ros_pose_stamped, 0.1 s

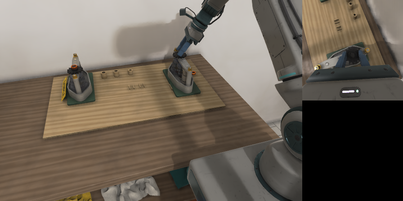R 697 41 152, 15 48 -87, 96 -29 0, 38. Base. Camera -132 403 613, 74 -20 -64, -27 -96 -1
pose: {position: {x: 0.6967, y: 0.0408, z: 0.1525}, orientation: {x: -0.776, y: -0.576, z: -0.208, w: 0.154}}
gripper: {position: 0.0380}
base: {forward: 0.0000, left: 0.0000, turn_left: 0.000}

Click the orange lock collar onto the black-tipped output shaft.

pose: {position: {x: 0.6968, y: 0.0409, z: 0.1623}, orientation: {x: -0.776, y: -0.575, z: -0.208, w: 0.154}}
